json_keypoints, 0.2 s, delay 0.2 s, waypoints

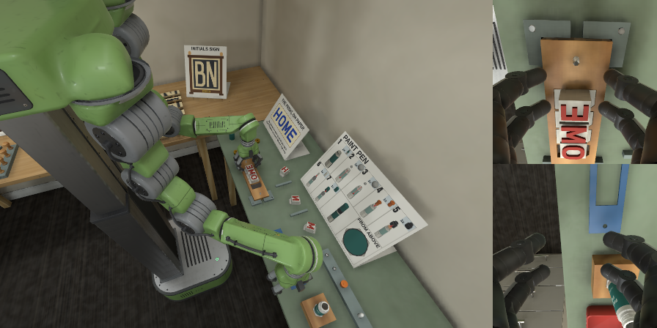R 348 -469 114, 0 0 -100, 100 -1 0, 55, tips 18 -36 147, 18 35 147, -18 35 146, -18 -35 147. L 410 67 41, 0 0 -100, 100 -1 0, 54, tips 18 35 147, 18 -35 147, -18 -33 146, -18 34 146. Base. Camera 177 -598 920, 20 59 -78, 94 -34 -1
{"right": {"points": [348.1, -468.8, 233.8, 310.3, -468.1, 113.9, 385.4, -469.1, 113.8], "thumb": [18.4, -35.8, 146.8], "index": [18.4, 35.3, 146.7], "middle": [-18.4, 35.1, 146.5], "ring": [-18.4, -35.0, 146.5]}, "left": {"points": [410.3, 67.0, 160.7, 447.3, 66.2, 40.7, 373.1, 67.0, 40.8], "thumb": [18.4, 35.0, 146.8], "index": [18.4, -35.2, 146.8], "middle": [-18.4, -33.0, 145.8], "ring": [-18.4, 33.6, 145.8]}, "base": [0.0, 0.0, 0.000]}

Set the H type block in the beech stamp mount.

{"right": {"points": [368.6, -422.6, 230.8, 331.6, -422.7, 110.7, 406.2, -423.1, 110.9], "thumb": [18.4, -35.4, 146.8], "index": [18.4, 35.6, 146.8], "middle": [-18.4, 34.9, 146.6], "ring": [-18.4, -33.9, 146.2]}, "left": {"points": [410.2, 75.9, 188.4, 447.4, 75.0, 68.4, 373.0, 75.7, 68.4], "thumb": [18.4, 34.4, 146.8], "index": [18.4, -35.0, 146.8], "middle": [-18.4, -35.2, 146.4], "ring": [-18.4, 34.7, 146.1]}, "base": [0.3, 0.1, 0.000]}
